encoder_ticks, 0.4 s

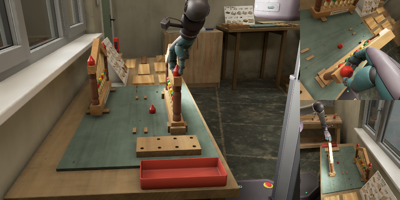R joints 26 74 49 113 75 -74 -22, 452 29 263, -4 10 -99, 36 -93 -11, 23, tips 15 30 124, 24 70 125, 6 67 124, -10 42 56, -22 42 51. Torso joints 928. Base. Camera 584 987 510, -2 -94 -35, -100 3 -3
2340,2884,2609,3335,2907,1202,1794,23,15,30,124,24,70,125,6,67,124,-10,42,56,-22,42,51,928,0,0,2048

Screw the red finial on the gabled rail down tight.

2337,2894,2618,3311,2950,1179,1830,8,17,50,118,23,63,123,6,59,121,-10,43,56,-22,42,51,928,0,0,2048
